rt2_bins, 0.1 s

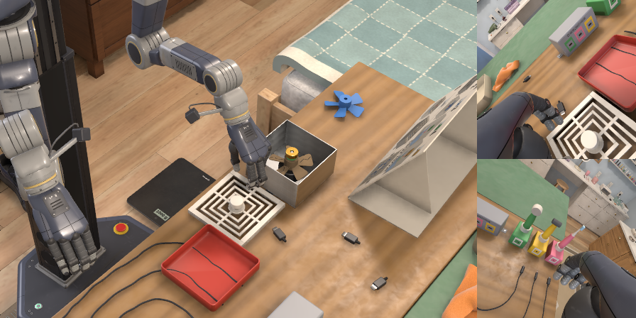R 385 -356 304, 0 0 -100, 96 -29 0, 62, tips 14 8 125, 21 85 125, 4 86 125, -12 86 122, -28 88 109. L 433 115 109, -1 0 -100, -95 31 1, 44, tips 15 -17 124, 24 -76 126, 6 -76 126, -10 -41 61, -22 -40 55. Base. Camera 1098 -906 1465, -38 57 -73, 82 58 2

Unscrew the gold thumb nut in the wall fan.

0 128 128 128 128 128 128 89 128 128 128 128 128 128 128 128 128 128 128 128 128 128 128 131 139 130 129 127 100 136 128 128 128 128 128 128 128 128 128 128 128 130 128 128 128 128 128 128
